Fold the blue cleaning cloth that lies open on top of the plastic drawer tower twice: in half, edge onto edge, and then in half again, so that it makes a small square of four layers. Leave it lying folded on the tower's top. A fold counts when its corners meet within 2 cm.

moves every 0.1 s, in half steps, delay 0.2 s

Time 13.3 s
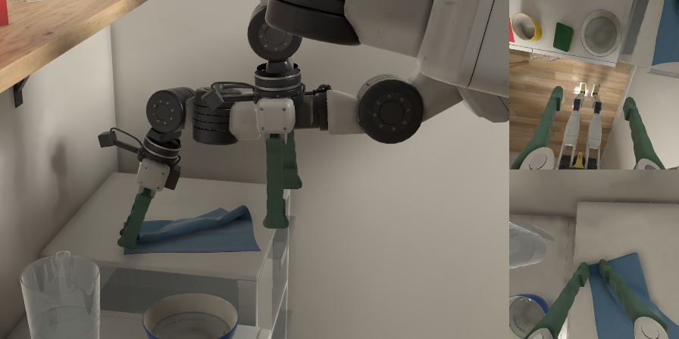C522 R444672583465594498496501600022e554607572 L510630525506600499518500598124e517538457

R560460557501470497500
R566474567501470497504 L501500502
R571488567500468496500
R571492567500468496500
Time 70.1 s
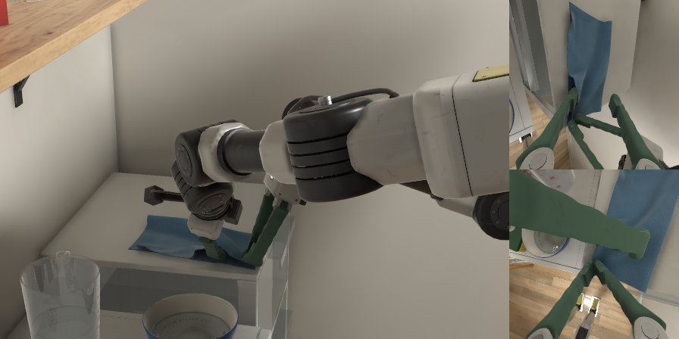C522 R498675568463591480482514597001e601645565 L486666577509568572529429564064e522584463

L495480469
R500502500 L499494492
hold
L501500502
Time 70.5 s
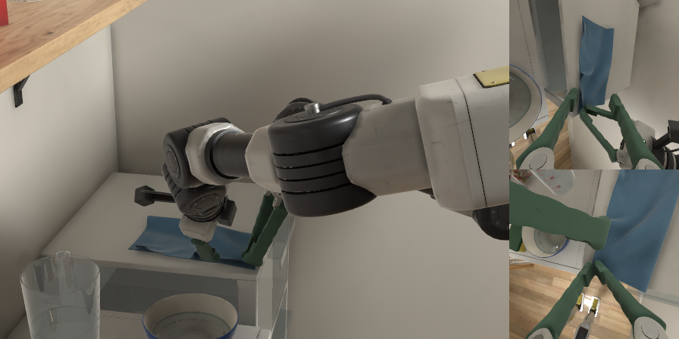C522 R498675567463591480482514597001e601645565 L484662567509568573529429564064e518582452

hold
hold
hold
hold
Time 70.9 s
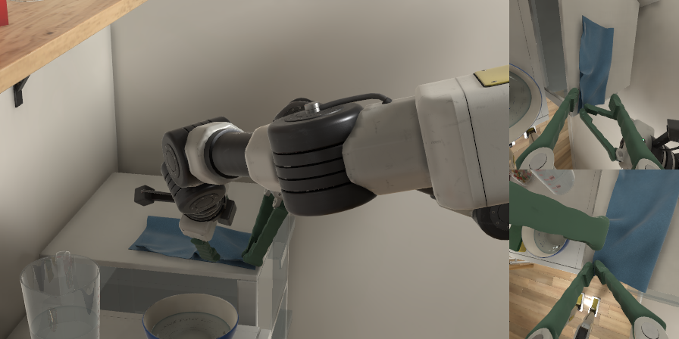C522 R498675568463591480482514597001e601645565 L484661567509568573529428564064e518582452

hold
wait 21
R501500493500500500513
R502498488500500500519
R502496488
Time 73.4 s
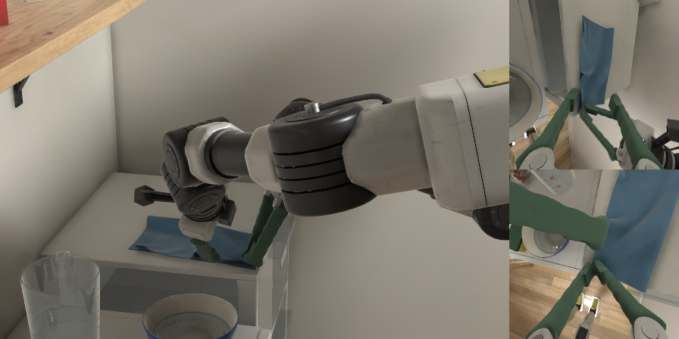C522 R498675568463591480482514597001e601645565 L484661567509568573529428564064e518582452

R502496490
R500500491
R500500491
R502500488
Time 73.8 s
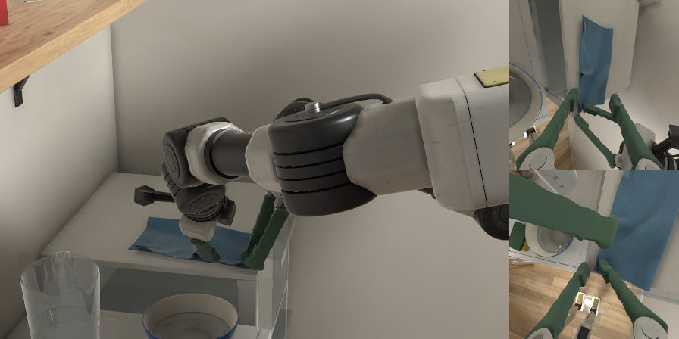C522 R499674565463591480482514597020e601645566 L485661567509568573529428564064e518582452

R503502488
R502504490
R500506496
R501506497
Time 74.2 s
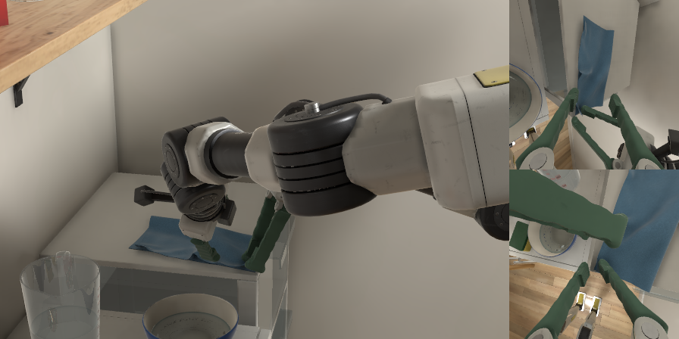C522 R499674563463591480482514597020e602645566 L484661567509568573529428564064e518582452

R502504499
R501490502e490500517
R499476507499500498506e483498531
R495468519
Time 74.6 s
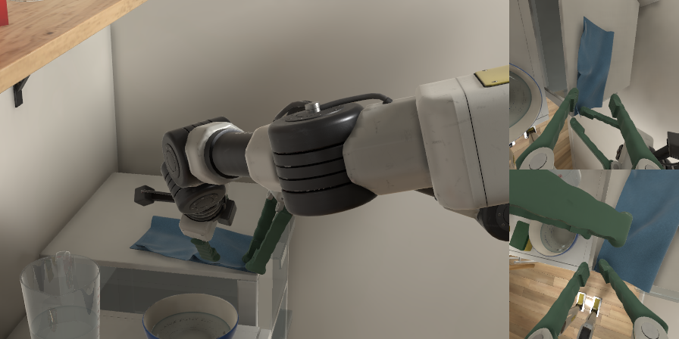C522 R499674562463591481482513597020e602645566 L485661567509568572529428564064e518582452

R493470525
R496484517
hold
hold
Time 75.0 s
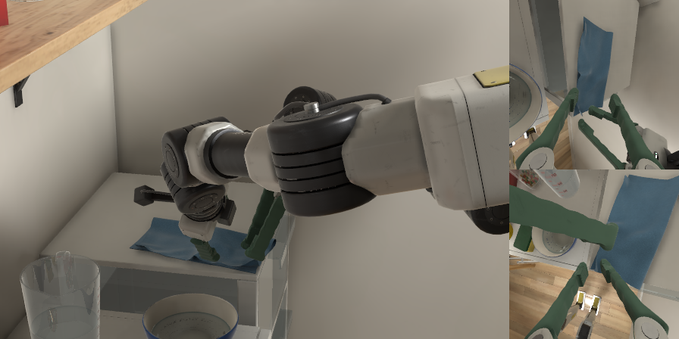C522 R499669566463591480482514597026e599645572 L484661567509568572529428564064e518582452

hold
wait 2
R502512488 L498494490e494490487
R500522476 L496486480e493486475
R502516475 L495476467e490484461
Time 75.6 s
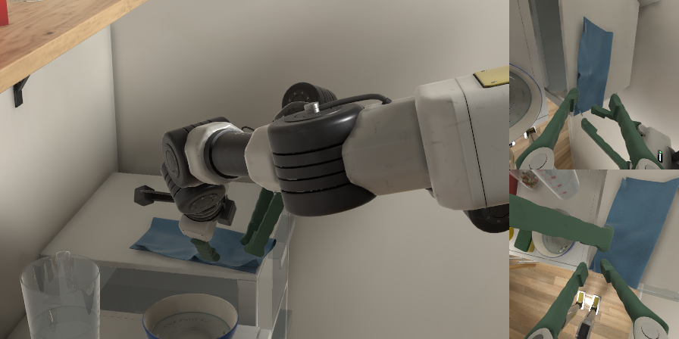C522 R499668566463591480482514597026e598644572 L484661567509568572529428564064e518582452

R504506479 L492468457e489480450
R504506485 L491458449e489474444
R503506488 L493450449500500500500e490468441
R503508488 L503458453492496501500
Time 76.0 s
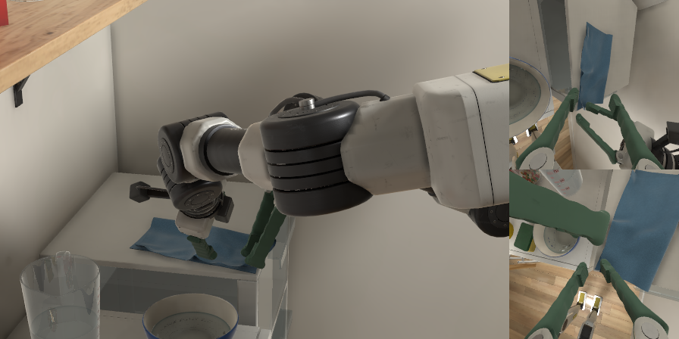C522 R499671561463591480482514597026e600645570 L483657561509568572529429564064e516578444

R503510488 L515466459483492501500
R501512493 L525470461479490502500
R501512497 L529476461479490502500
R500510500 L533478462479490502500
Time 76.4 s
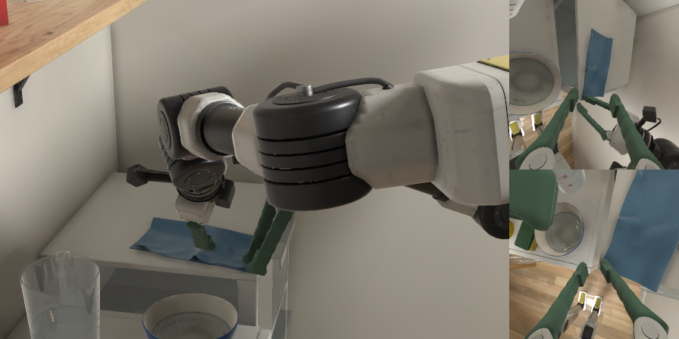C522 R500673559463591480482514597026e601645568 L484647550505573569527433569064e514570432

R501508502 L533480462479490502500
R502508504 L536486463477490501500e496456502
R500504504 L537488464477490501500
R501490506 L531490471479490502500
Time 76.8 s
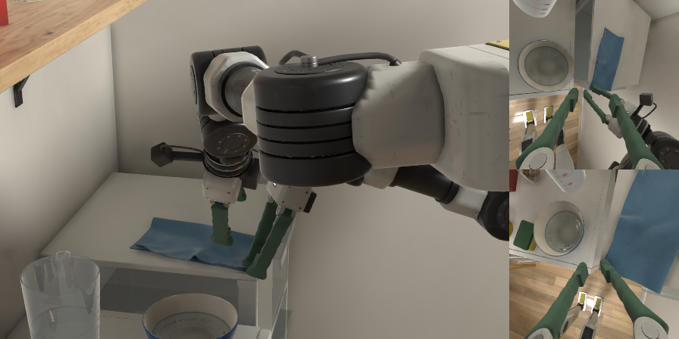C522 R500674558463591480482514597026e602645566 L491642541498582557522445581064e513562427

R500474504 L522492480479492502500
R498476501 L513496490
L506500498496498500500
hold
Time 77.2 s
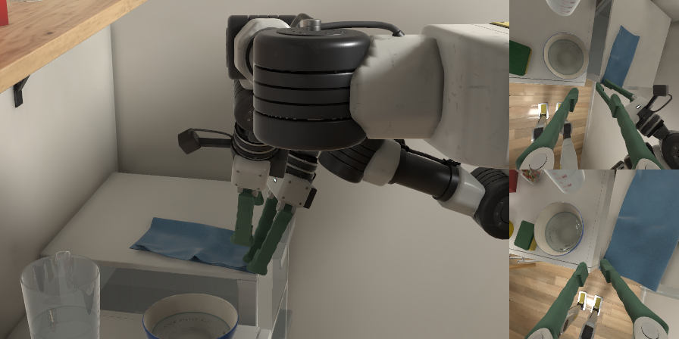C522 R500672559463591480482514597026e601645569 L498640534492590543517459590064e512555430

hold
R490496511509488500503
R480492524516476502504
R477490527518472501500
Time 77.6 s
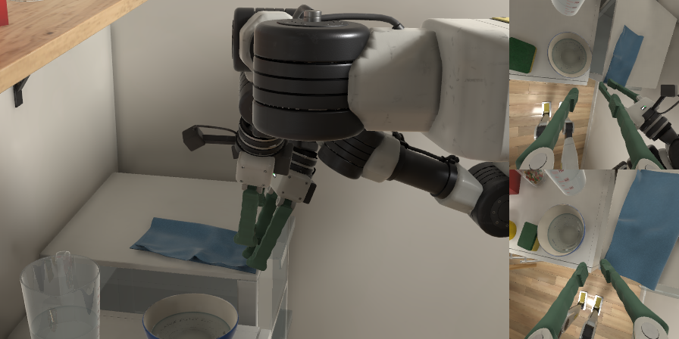C522 R500670559463591480482514597026e600645570 L498640534492591541516461591064e512554431

R477492527517470499500
R478494529518472497500
R480494528518472497505
R481494528515472495500 L500500500
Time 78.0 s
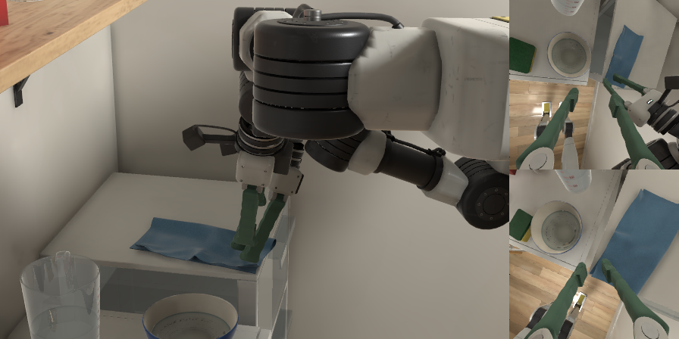C522 R495669565467593485462501593030e594643574 L498640534492591541516461591064e512554431

R480494528515472494500
R480496528515472494500
R480496528514474492500
R480496528511474491500
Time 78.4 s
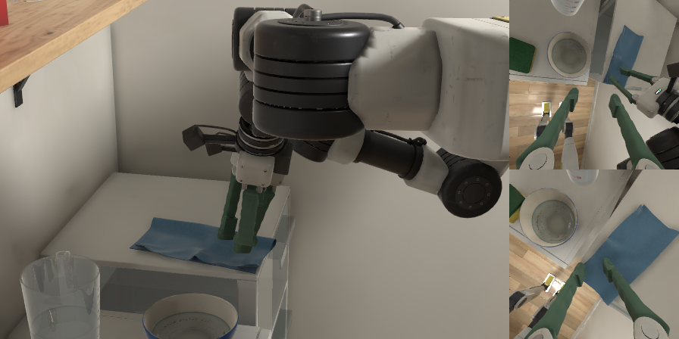C522 R490667571473596491443492582035e587639578 L498640534492591541516461591064e512554431

R480498528510472489500
R479500527510472489500
R479500527510474489500
R478502525508472488500
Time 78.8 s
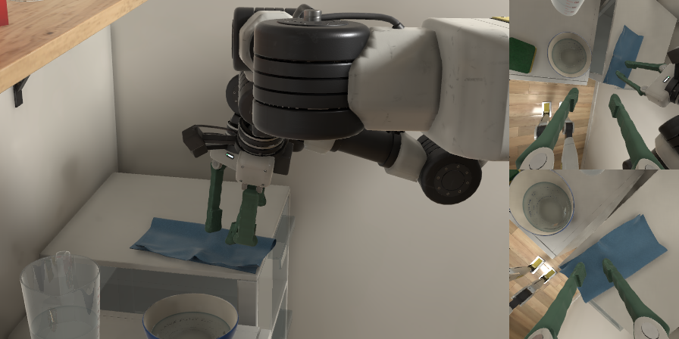C522 R486667577482598495426490567035e579634580 L498640534492591541516461591064e512554431

R475504524507472486500
R479506516504472485500
R484506509503474486500
R493502503503484492500
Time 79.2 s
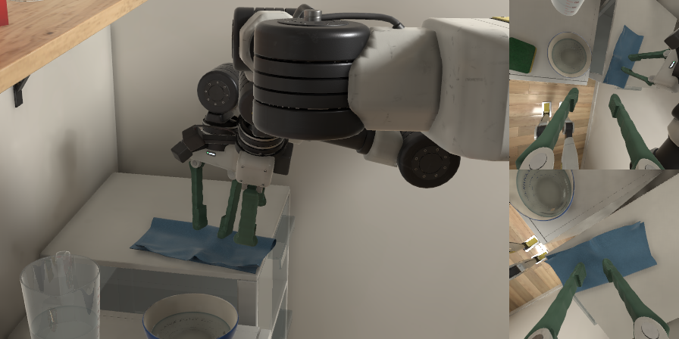C522 R481667583493600499413495549035e570627582 L498640534492591541516461591064e512554431

hold
hold
hold
R496524502500498500500
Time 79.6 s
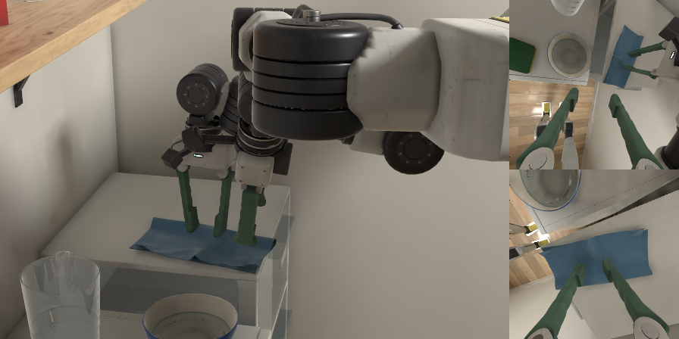C522 R479668584500600500407500537035e565622581 L498640534492591541516461591064e512554431

R493546503500494500500
R494542501500494500500
R498526501
R500516500
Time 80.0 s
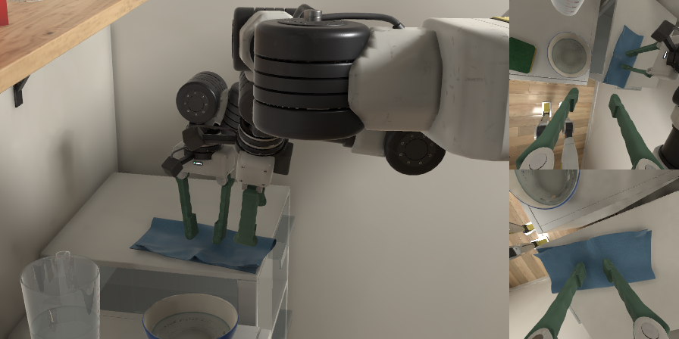C522 R478674584501600500406501534035e565622580 L498640534492591541516461591064e512554431

R503512501500500500490
R502512504500500500490
R502512504500500500490
R502512506500500500490
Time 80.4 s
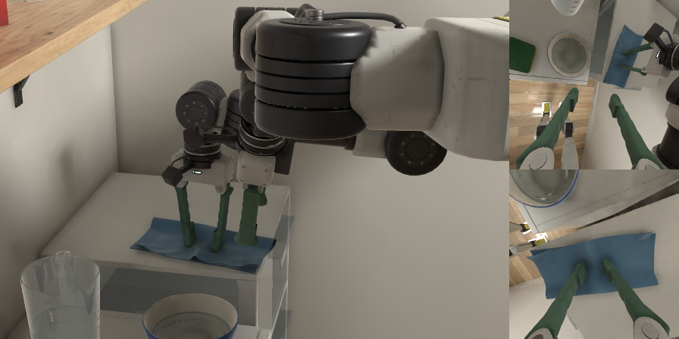C522 R478676584500600500406500534035e565622580 L499639534492591541516461591064e512554431

R504510505500500500490
R504510505500500500490
R502510506500500500492
R502508506
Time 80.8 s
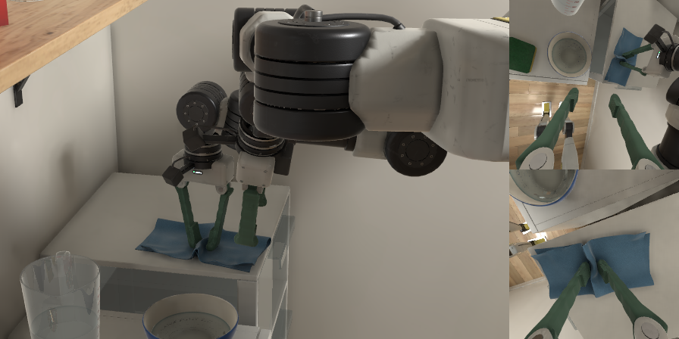C522 R478676585499600500406500534015e566623580 L499640534492591541516461591064e512554431

R502506506499500498495 L498500501
R502506506
R502504504
R502504504
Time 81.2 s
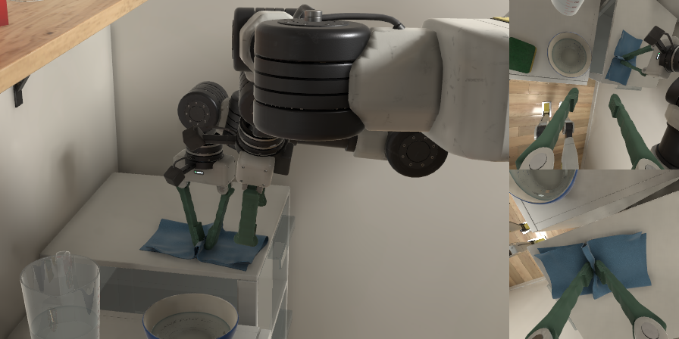C522 R478676586500600500406500534003e566623581 L498640534492591541516461591064e512554431

hold
hold
R498482496505500511500
R496456491510500524500
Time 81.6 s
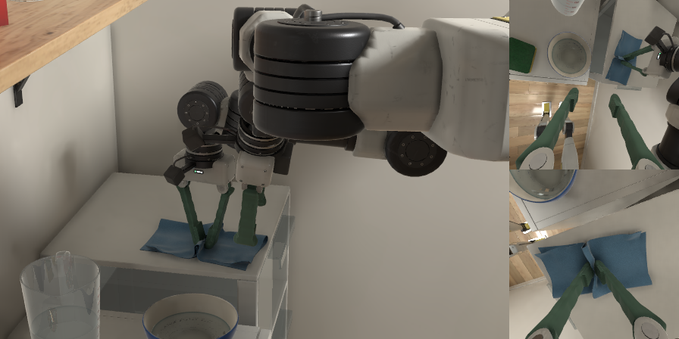C522 R478676586500600499406500534002e566623581 L498639534492591541516461591064e512554431

R498434496511498530500
R504420509512498532500
R511414515511496535500e543528544
R519416518511494535500e547526549
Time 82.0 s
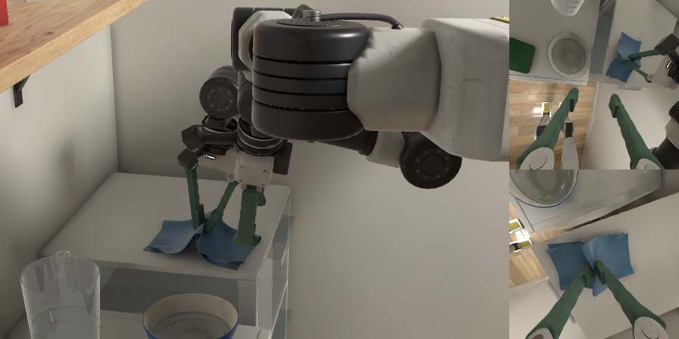C522 R478665585482598507407480532002e572629583 L498639534492591541516461591064e512554431

R537428519510494533500
R548442516509494531500
R534468509506496519500
R511490504
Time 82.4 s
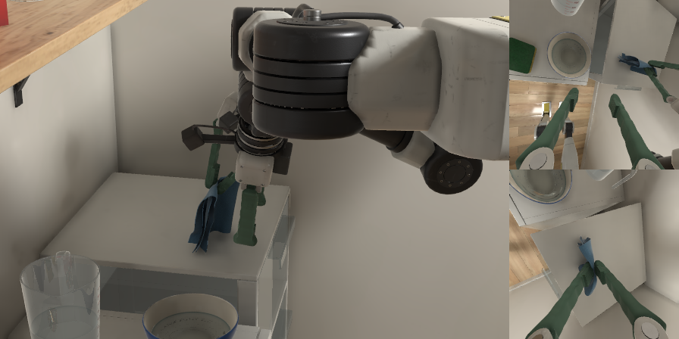C522 R484648589456589513415455526002e584636593 L498640534492591541516461591064e512554431

R498500501
hold
hold
hold
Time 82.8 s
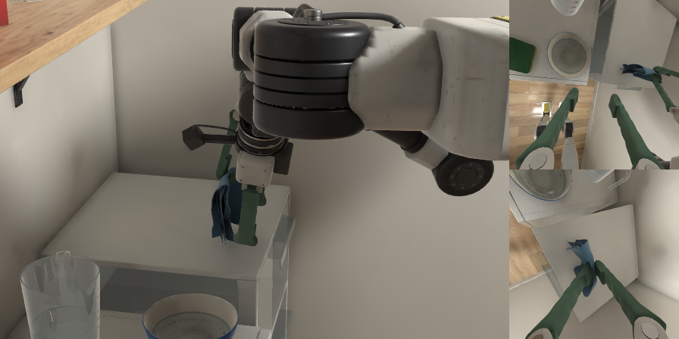C522 R487646590452586514417450524002e590638597 L498640534492591541516461591064e512554431

hold
hold
hold
hold
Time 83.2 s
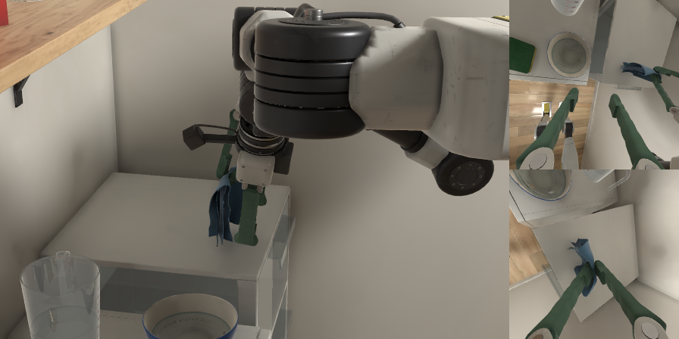C522 R487646590452586514417450524002e590638597 L498639534492591541516461591064e512554431

hold
hold
R500500500
hold
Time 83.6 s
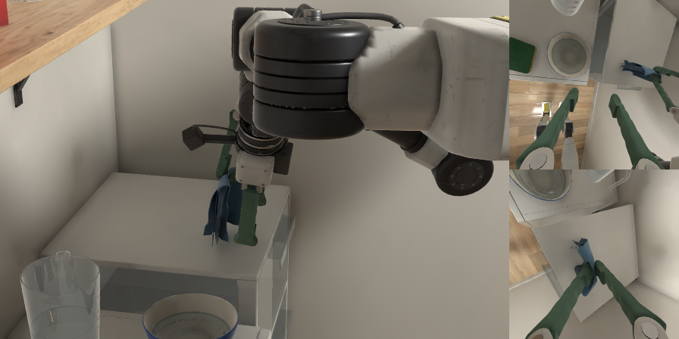C522 R487646590452586514417450524002e590638597 L498640534492591541516461591064e512554431

hold
hold
hold
hold
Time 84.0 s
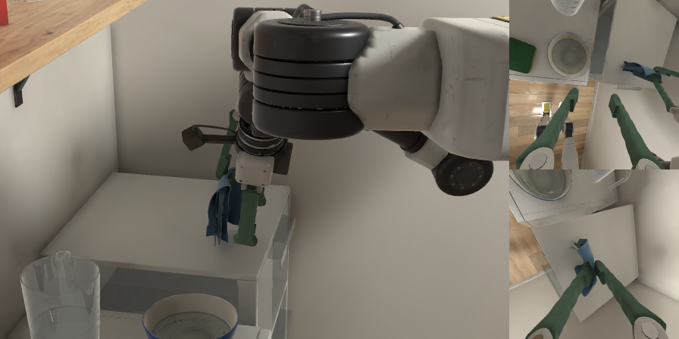C522 R487646590452586514417450524002e590638597 L498640534492591541516461591064e512554431

hold
hold
hold
hold
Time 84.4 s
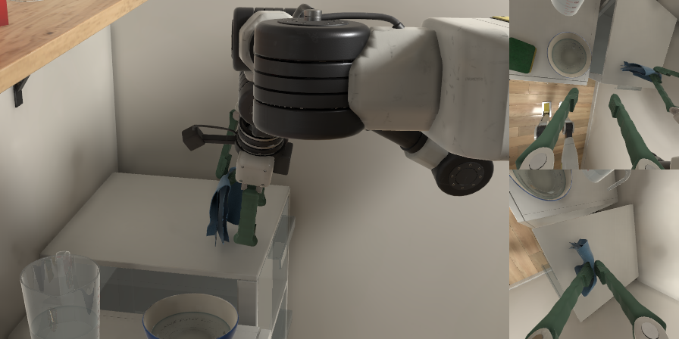C522 R487646590452586514417450524002e590638597 L498640534492591541516461591064e512554431

hold
hold
hold
hold
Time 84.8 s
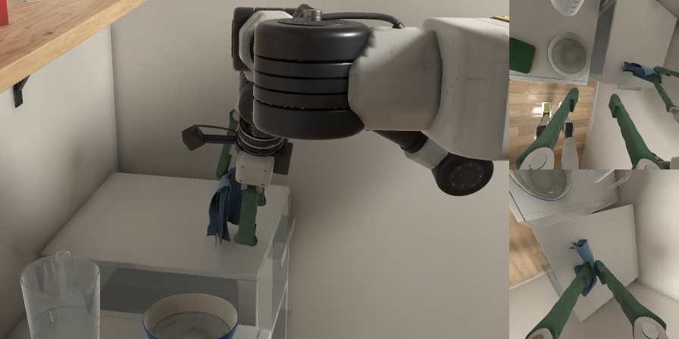C522 R487646590452586514417450524002e590638597 L498640534492591541516461591064e512554431

hold
hold
hold
hold
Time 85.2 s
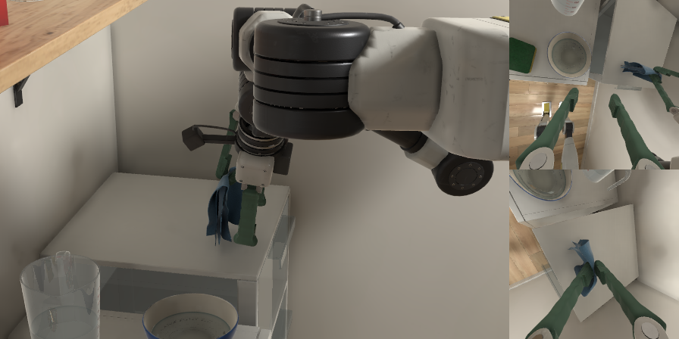C522 R487646590452586514417450524002e590638597 L498640534492591541516461591064e512554431

hold
hold
hold
hold
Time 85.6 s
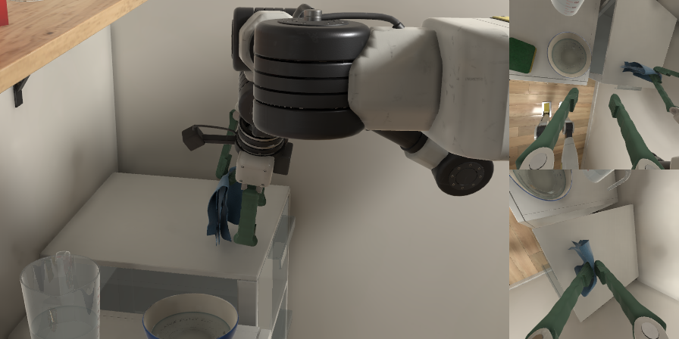C522 R487646590452586514417450524002e590638597 L498640534492591541516461591064e512554431

hold
hold
hold
hold
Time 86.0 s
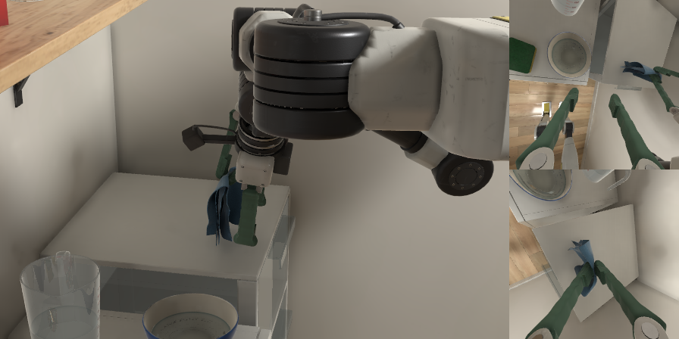C522 R487646590452586514417450524002e590638597 L498640534492591541516461591064e512554431

hold
hold
hold
hold
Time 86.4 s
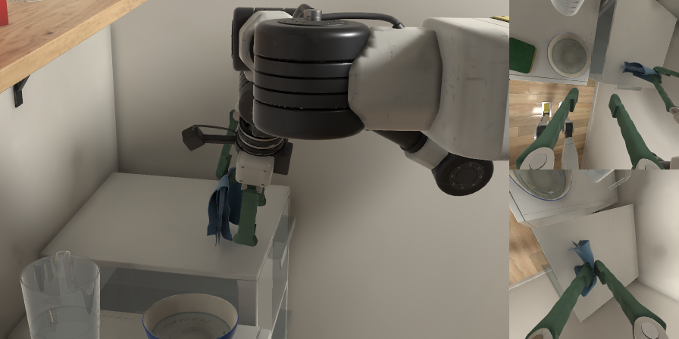C522 R487646590452586514417450524002e590638597 L498640534492591541516461591064e512554431

hold
hold
hold
hold
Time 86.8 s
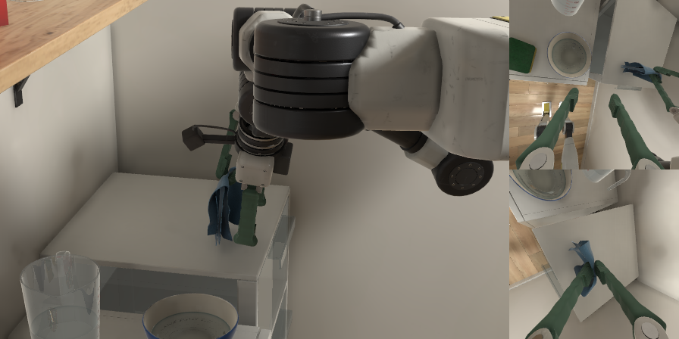C522 R487646590452586514417450524002e590638597 L498640534492591541516461591064e512554431

hold
hold
hold
hold
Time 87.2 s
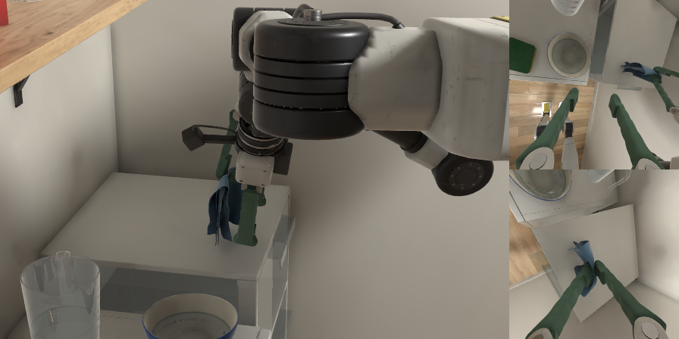C522 R487646590452586514417450524002e590638597 L498640534492591541516461591064e512554431

hold
hold
hold
hold
